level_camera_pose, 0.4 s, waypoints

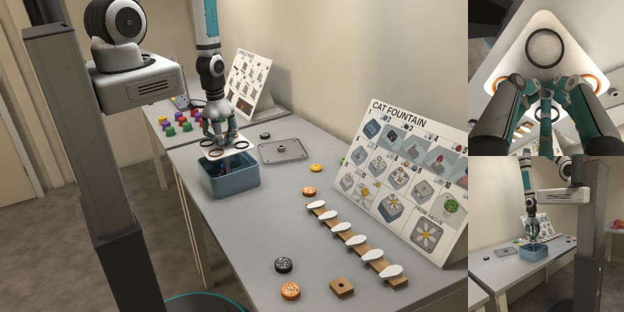R -110 519 1152, 0 100 0, 98 0 21, 19, tips 0 -17 145, 16 -5 145, 11 14 146, -11 14 146, -16 -6 146. Base. Camera 686, -6 45 89, 99 14 0
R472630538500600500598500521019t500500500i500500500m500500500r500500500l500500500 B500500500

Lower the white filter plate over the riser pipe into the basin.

R473632538500600500598500521004t500515491i481504489m482482484r513482487l522511484
